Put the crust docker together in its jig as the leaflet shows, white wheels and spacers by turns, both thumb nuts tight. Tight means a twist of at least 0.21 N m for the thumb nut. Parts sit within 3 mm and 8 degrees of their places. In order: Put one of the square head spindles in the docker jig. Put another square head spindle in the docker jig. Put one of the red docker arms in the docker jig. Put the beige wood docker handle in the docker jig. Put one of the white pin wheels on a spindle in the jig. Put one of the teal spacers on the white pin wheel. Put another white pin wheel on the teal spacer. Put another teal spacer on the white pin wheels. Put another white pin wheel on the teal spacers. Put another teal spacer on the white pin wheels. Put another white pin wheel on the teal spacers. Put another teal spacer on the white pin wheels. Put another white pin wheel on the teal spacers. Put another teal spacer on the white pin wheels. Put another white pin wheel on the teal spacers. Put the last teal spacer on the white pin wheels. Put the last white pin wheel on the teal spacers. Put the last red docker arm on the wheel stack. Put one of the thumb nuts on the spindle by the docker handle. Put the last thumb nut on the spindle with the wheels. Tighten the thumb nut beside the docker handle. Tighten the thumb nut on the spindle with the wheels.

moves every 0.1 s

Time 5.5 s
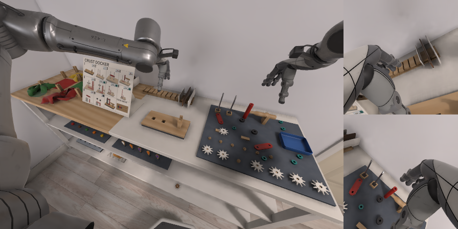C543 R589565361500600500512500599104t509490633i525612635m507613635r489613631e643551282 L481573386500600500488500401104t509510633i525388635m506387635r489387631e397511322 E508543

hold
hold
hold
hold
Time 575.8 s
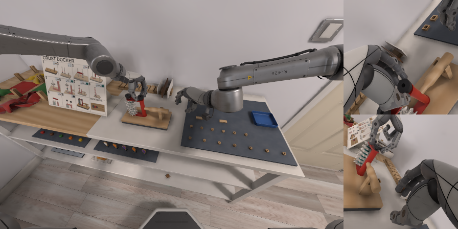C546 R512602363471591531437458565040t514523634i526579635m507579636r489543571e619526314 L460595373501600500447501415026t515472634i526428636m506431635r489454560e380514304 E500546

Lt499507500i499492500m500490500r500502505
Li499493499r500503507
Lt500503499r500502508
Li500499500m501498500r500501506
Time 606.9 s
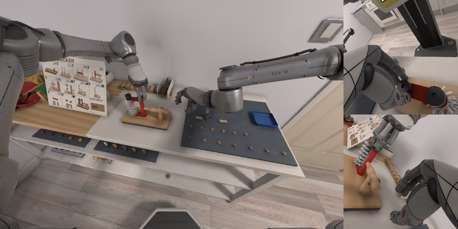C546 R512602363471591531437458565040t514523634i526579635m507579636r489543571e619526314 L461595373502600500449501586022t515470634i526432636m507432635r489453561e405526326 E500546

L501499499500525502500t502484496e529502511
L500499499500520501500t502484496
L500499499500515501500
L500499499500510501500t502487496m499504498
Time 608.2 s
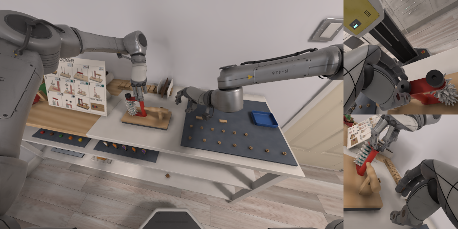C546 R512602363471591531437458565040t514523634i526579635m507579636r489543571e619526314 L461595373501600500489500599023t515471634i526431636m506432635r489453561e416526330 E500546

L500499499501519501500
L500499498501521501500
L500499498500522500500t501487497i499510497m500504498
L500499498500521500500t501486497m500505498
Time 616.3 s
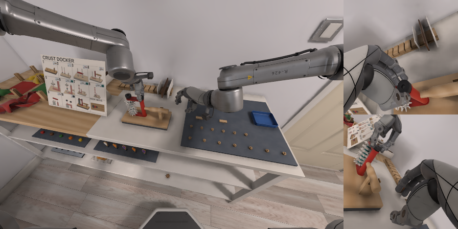C546 R512602363471591531437458565040t514523634i526579635m507579636r489543571e619526314 L461595373500600500513500401022t515470634i526432636m507433635r489453561e396503311 E500546

L500499499500512500500t499481495
L500499499500515500500t499480495
L500499499500518499500t499480495
L500498499500521499500t499480494
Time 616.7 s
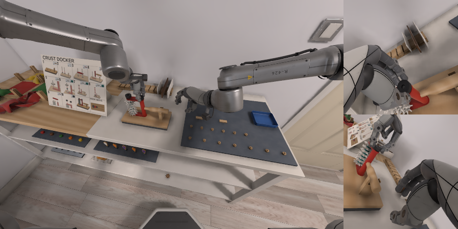C546 R512602363471591531437458565040t514523634i526579635m507579636r489543571e619526314 L461595373500600500492500400022t515470635i526432636m507433635r489453561e391505308 E500546

L500498499500522500500t499480494
L500499499501522500500t500479493
L500499499501521499500t500477492i497515495m499507498
L500499498500520499500t500474491i497517494m499508497e487513497
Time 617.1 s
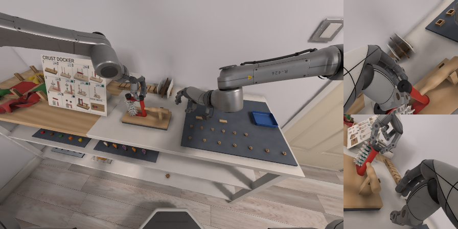C546 R512602363471591531437458565040t514523634i526579635m507579636r489543571e619526314 L461595373500600500462500408021t515470634i526432636m507433635r489453561e384510306 E500546

L499498499500517499500t500474491i497518494m500509497
L500499499500514499500t500474491
L500499499500510499500t500477493i497516495m500507498
L500499498500506499500t499482494i498514495m500505498
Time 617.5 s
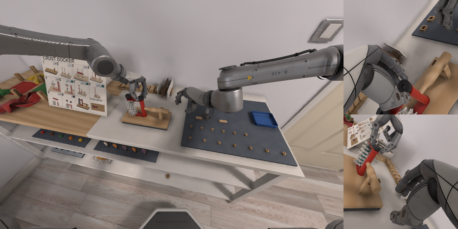C546 R512602363471591531437458565040t514523634i526579635m507579636r489543571e619526314 L461595373500600500443501418021t515469634i526432636m507433636r489453561e380515305 E500546

L500499498500503500500t499482494
Lt499481495
Lt499481494i497513496
Lt499480494
Lt499480494m499504498
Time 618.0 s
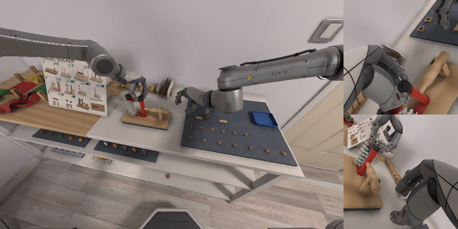C546 R512602363471591531437458565040t514523634i526579635m507579636r489543571e619526314 L460595373500600500441501419022t515470634i526432636m507433635r489453561e380516304 E500546

Lt499481494
L501499498t499481494
Lt499481495
L501498498t499481495
Lt499481495
Lt499481494
Lt499486496i498511497m500504499
Lt500495499i499504499m500501500
Lt500501500i500499500m500499500
hold
Li500499500m500499500
Lt500501500i500499500m500499500
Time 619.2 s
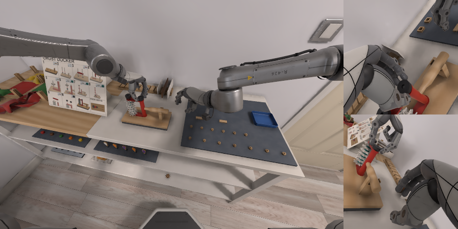C546 R512602363471591531437458565040t514523634i526579635m507579636r489543571e619526314 L461595373500600500441501419025t515472634i526430636m506431635r489453561e380515304 E500546

Lt500503500i500497500m500497500
Lt499506499i500492499m500492499r500501503
Lt499507500i499492499m500491500r500501506
Lt499504500
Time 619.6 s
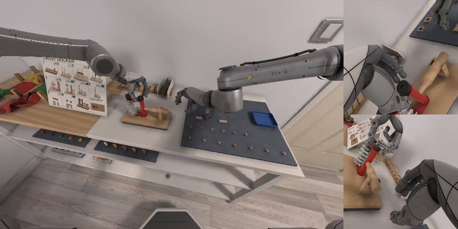C546 R512602363471591531437458565040t514523634i526579635m507579636r489543571e619526314 L461595373500600500441501419039t514478634i526422636m506423635r489454565e380515304 E500546

Lt500501500r500501506
Lt500499500r500502505
L501499499500499500500r500502504
L501499499500493500500t500499500
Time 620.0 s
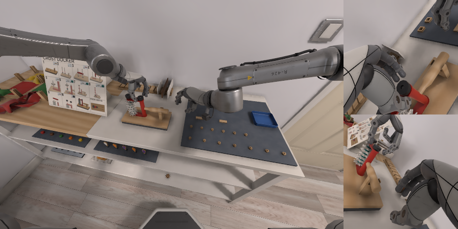C546 R512602363471591531437458565040t514523634i526579635m507579636r489543571e619526314 L461595373500600500441500419041t514478634i525421635m506421635r489456570e380515305 E500546

L501498499500486500500i500501500
L501497498500478500500r500500501
L501496498500470500500e525475506
L500497499500461501500
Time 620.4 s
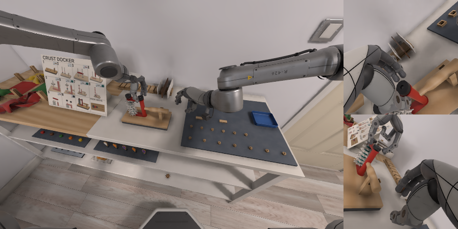C546 R512602363471591531437458565040t514523634i526579635m507579636r489543571e619526314 L461594373501600500475500403040t514477634i525422635m506421635r489457571e386507306 E500546

L500496500500454501500
L501497500500450501500
L501498499500450501500e549488523
L501499499500450502500
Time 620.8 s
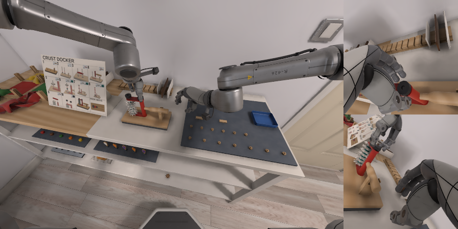C546 R512602363471591531437458565040t514523634i526579635m507579636r489543571e619526314 L461594373502600500536499407040t514477634i525422635m506421635r489457572e401500313 E500546

L501499498500450502500
L500500498499450502500
L500500499499450501500e541510519
L500500499499450501500
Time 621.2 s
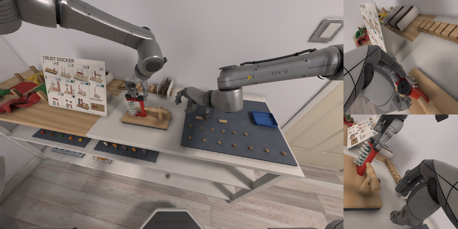C546 R512602363471591531437458565040t514523634i526579635m507579636r489543571e618526314 L461594373501600501592499462040t514477634i525422635m506421635r489457572e418501321 E500546

L500499499499451501500
L500500498499451500500
L500500498499450500500
L499500499499450500500
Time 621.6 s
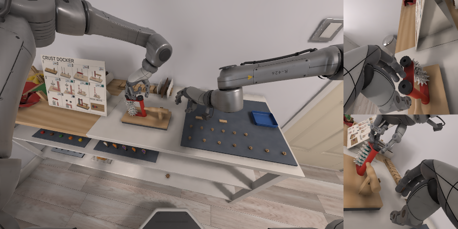C546 R512602363471591531437458565040t514523634i526579635m507579636r489543571e618526314 L461593373500600500595500532040t514477634i525422635m506421635r489457572e427509327 E500546

L499500499499451500500
L499501499500451500500e503524510
L500500499500450499500
L500500499500450499500
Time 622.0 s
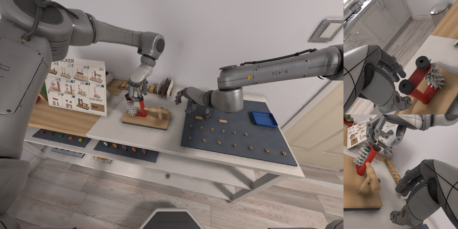C546 R512602363471591531437458565040t514523634i526579635m507579636r489543571e618526314 L461593373499600501551500586040t514477634i525422635m506421635r489457572e428518330 E500546

L498500499499450499500
L498500499499451498500
L499500499500451498500e473511497
L499500498500450499500
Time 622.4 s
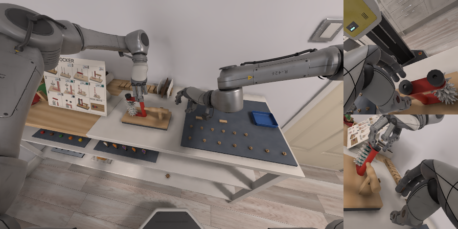C546 R512602363471591531437458565040t514523634i526579635m507579636r489543571e619526314 L461594373499600500482500598040t514477634i525422635m506421635r489457572e419524330 E500546

L499499498500450499500
L499499499500450498500
L499499500501450498500e459494481
L499498499501450498500
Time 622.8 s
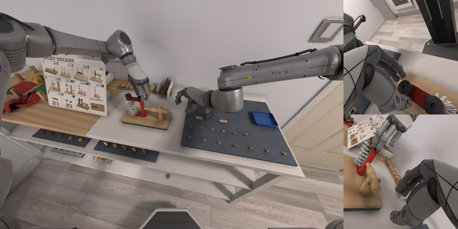C546 R512602363471591531437458565040t514523634i526579635m507579636r489543571e619526314 L461594373498600500422499562040t514477634i525422635m506421635r489457572e403522323 E500546

L500498499501450498500
L499499499501450498500
L499499499501450498500
L500499498501450498500e480477474
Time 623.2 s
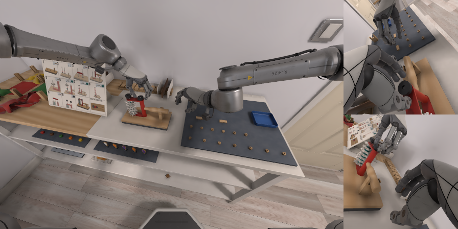C546 R512602363471591531437458565040t514523634i526579635m507579636r489543571e619526314 L461594373499600499400499495040t514477634i525422635m506421635r489457572e388516312 E500546

L500499498501451498500
L500499499501456499500
L500500499501464499500e508475490
L501501499501473500500
